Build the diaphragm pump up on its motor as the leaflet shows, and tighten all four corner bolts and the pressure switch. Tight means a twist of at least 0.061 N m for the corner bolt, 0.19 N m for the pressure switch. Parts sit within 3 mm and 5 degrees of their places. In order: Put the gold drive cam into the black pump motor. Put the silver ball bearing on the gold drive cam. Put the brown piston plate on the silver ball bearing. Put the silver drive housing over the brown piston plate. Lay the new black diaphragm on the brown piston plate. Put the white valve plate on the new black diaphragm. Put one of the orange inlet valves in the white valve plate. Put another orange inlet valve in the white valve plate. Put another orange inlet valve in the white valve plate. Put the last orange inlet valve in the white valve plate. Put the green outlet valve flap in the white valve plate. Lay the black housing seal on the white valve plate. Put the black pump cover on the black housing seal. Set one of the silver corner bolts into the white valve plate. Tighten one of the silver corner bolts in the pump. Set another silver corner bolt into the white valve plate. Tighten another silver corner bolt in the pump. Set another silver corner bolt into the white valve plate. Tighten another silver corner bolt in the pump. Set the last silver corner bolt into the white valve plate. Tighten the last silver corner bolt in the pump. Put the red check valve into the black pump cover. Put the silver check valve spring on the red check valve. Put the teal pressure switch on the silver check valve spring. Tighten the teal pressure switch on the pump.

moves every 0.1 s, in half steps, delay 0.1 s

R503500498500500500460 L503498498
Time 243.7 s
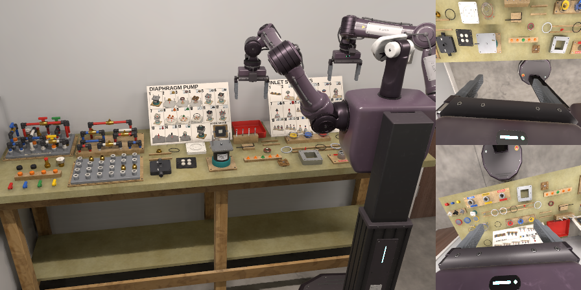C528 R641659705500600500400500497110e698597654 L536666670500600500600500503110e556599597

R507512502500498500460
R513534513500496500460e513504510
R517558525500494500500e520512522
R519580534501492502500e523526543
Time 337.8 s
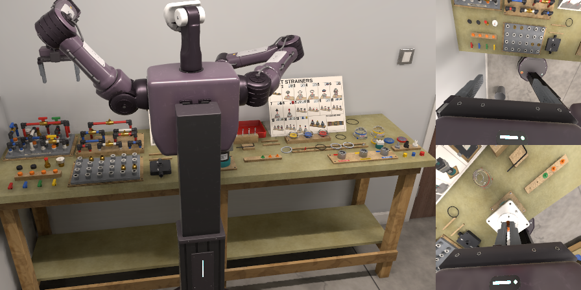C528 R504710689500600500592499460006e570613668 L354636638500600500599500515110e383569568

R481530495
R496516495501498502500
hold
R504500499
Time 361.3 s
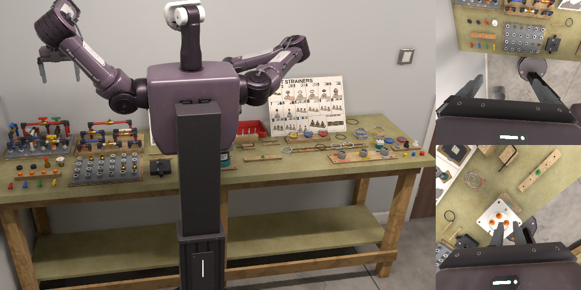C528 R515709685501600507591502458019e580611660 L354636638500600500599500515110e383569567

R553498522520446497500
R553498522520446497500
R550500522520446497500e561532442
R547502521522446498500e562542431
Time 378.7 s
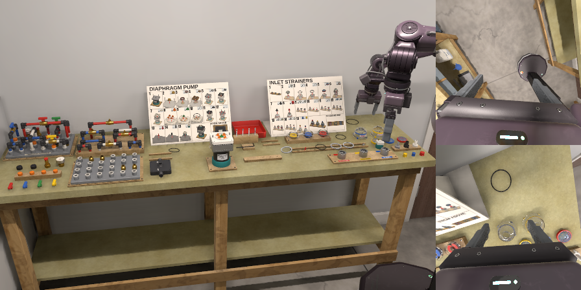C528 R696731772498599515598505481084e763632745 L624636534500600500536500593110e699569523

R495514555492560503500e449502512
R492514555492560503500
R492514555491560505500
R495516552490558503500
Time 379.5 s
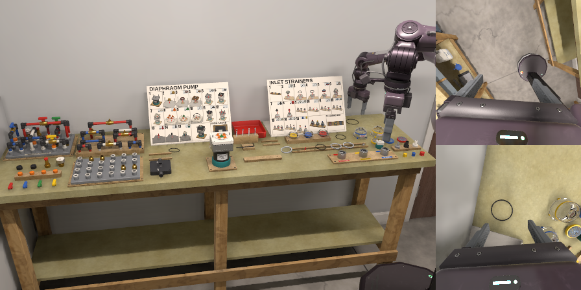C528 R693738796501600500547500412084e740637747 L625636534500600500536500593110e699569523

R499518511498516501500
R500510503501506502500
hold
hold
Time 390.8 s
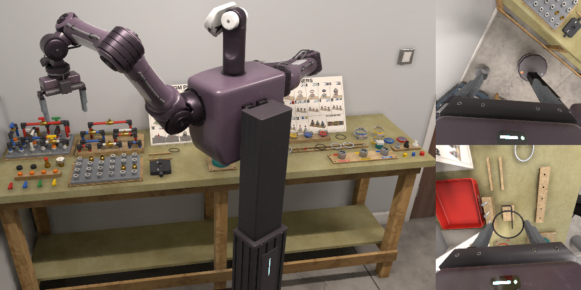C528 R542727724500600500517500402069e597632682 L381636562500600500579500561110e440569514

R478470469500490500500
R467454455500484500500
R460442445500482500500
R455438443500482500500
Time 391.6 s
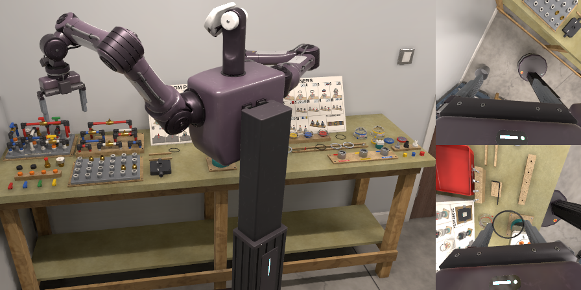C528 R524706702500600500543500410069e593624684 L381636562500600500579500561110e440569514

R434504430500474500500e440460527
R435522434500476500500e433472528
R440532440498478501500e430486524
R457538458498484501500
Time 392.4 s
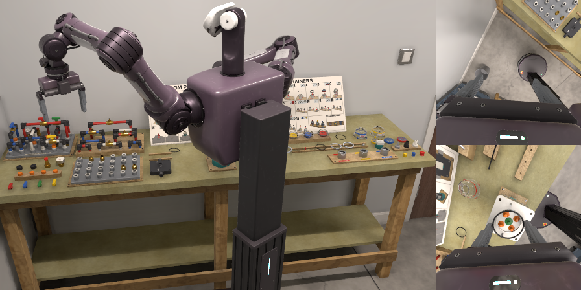C528 R506715685500600500563500422069e574620692 L381636562500600500579500561110e440569514

hold
hold
R502502499
R503506498
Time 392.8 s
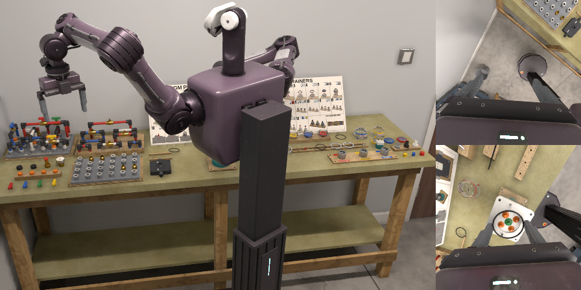C528 R506716685501600500562500422069e574620692 L381636562500600500579500561110e440569514

R503510498
R503512498
R503510498
R502508499
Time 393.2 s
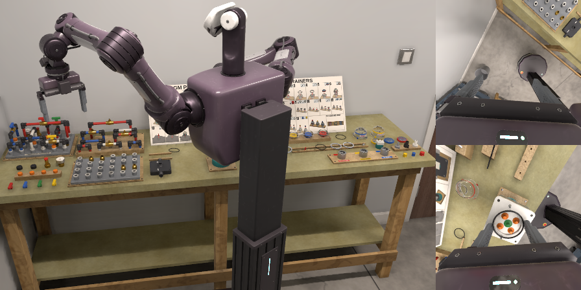C528 R506718685501600500562500422069e573621692 L381636562500600500579500561110e440569514

R500508500
R502508499
R502506499
hold
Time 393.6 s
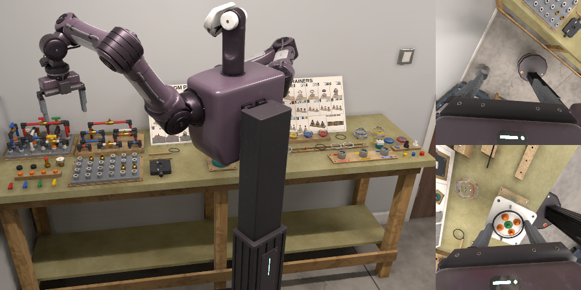C528 R506720685501600500562500422069e573621692 L381636562500600500579500561110e440569514

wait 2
R502500499
R503498498500500500514
R503498498500500500509
hold
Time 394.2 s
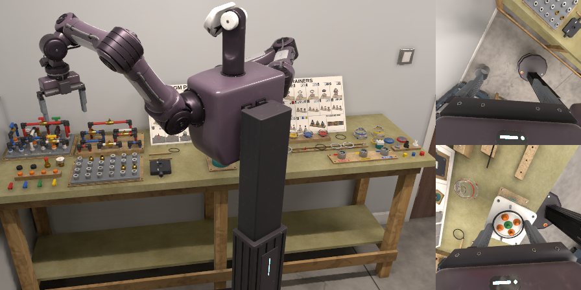C528 R506720685500600500562500422069e573622692 L381636562500600500579500561110e440569514

hold
R502496499
R502476499
R495456497500498500532
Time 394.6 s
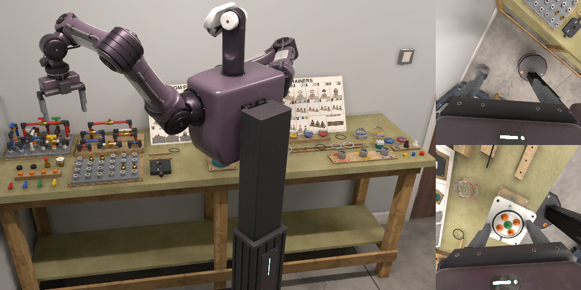C528 R506719685501600500562500422078e573621692 L381636562500600500579500561110e440569514

R471452495500486500500
R444460491500474500500e438460505
R418474486500466500500e410454505
R402490483500460500500e392470501
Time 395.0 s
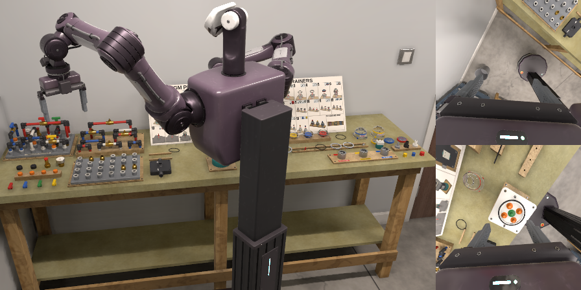C528 R497709684500600500573500431094e562613693 L381636562500600500579500561110e440569514

R396500480500456500500
R398508481500456500500
R402524483501456502500
R408538486500458503500
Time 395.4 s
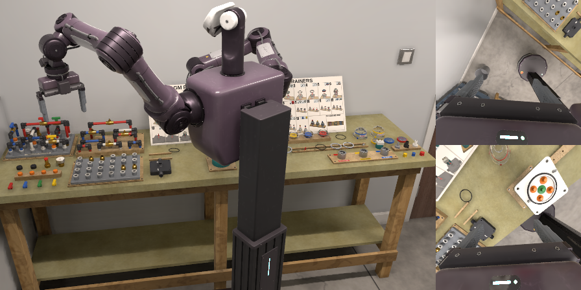C528 R473711680501600500591499459110e537613691 L380636562500600500579500561110e440569514

R415550486498462501500
R420558486501464502500
R423564487501464502500
R425564488501466502500
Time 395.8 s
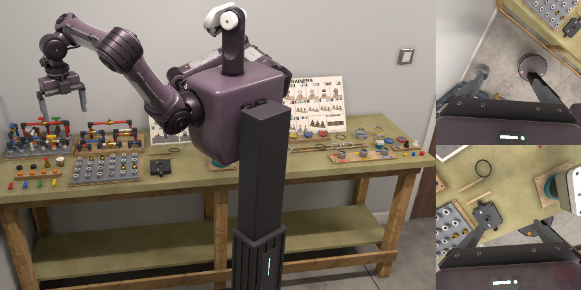C528 R454722677501600500599499488110e517620684 L381636562500600500579500561110e440569514

R427560491501468502500
R434556494500470503500
R455548495500478503500
R480538498501488502500
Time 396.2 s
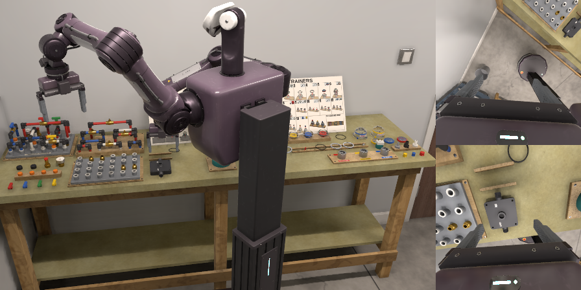C528 R438736675501600500599499512110e502630674 L380636562500600500579500561110e440569514

R496520501
hold
hold
hold
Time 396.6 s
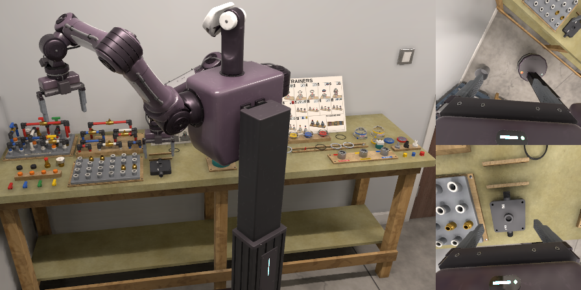C528 R436740675500600500599500515110e501632672 L381636562500600500579500561110e440569514

hold
hold
R506500501
R507500502
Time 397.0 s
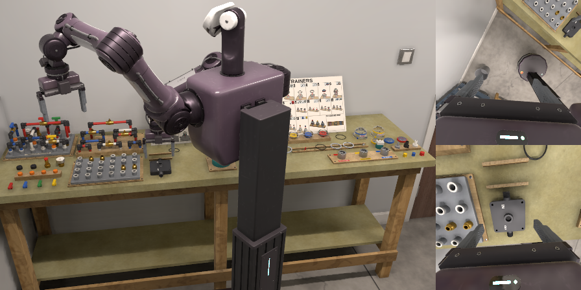C528 R436740675500600500599500515110e501632672 L381636562500600500579500561110e440569514

R507500502
hold
hold
hold
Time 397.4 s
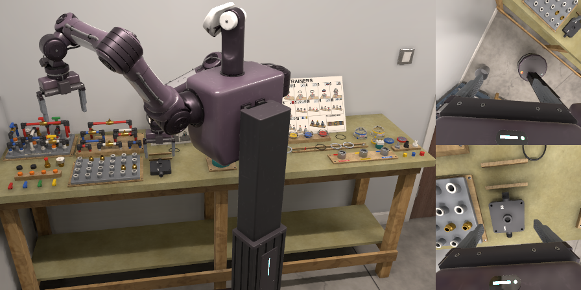C528 R436740675500600500599500515110e501632673 L381636562500600500579500561110e440569514

R500514497
R500530497
R502534499
R503528500e491534489
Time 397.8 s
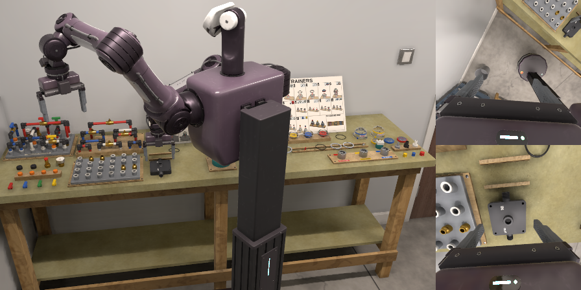C528 R436745675500600500599500515110e500636671 L381636562500600500579500561110e440569514

R503514500e497524492
R504504499e496512495
hold
hold
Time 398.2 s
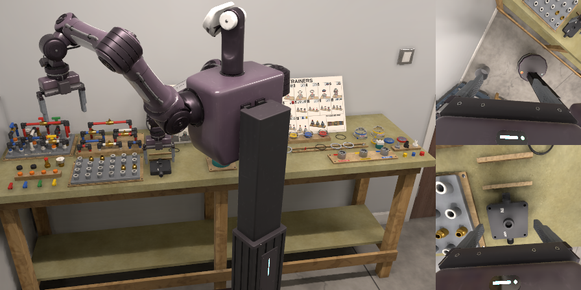C528 R436748675500600500599500515110e500639670 L381636562500600500579500561110e440569514

hold
R504502499
R503506498
R503508498
R503508498
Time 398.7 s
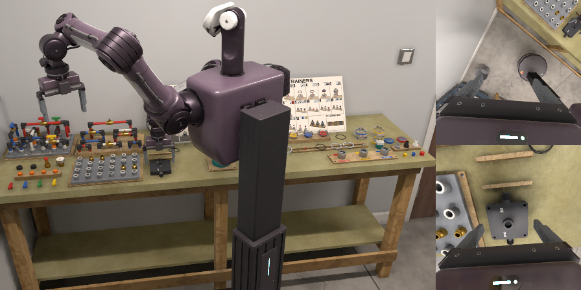C528 R436749675500600500599500515110e500640670 L381636562500600500579500561110e440569514

R504508499
R504510499
R504510499
R504510499
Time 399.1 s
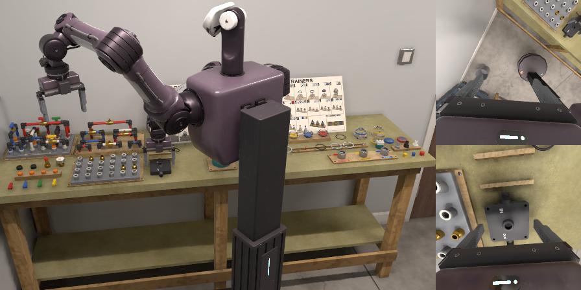C528 R436751675500600500599500515110e500641669 L381636562500600500579500561110e440569514

R504508499
R503508498
R502508499e497520490
R504510499e498522491
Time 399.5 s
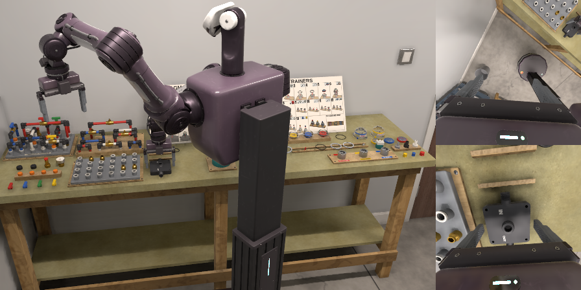C528 R436753674500600500599500515110e499644668 L381636562500600500579500561110e440569514

R506510501e497516492
R503508500
hold
hold
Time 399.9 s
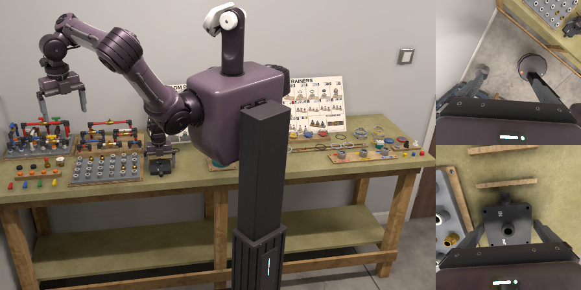C528 R436756675500600500599500515110e499646668 L381636562500600500579500561110e440569514

hold
R504498499500500500460
R504498499500500500460
R504498499500500500460
hold
R503498500500500500460
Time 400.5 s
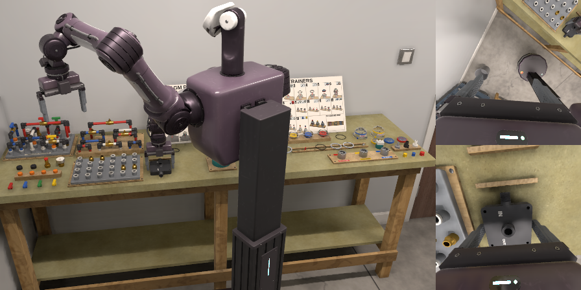C528 R436756674500600500599500515096e499646668 L381636562500600500579500561110e440569514

R503498500500500500490
R504486499500500500490
R503464498500500500490
R503438498500498500500
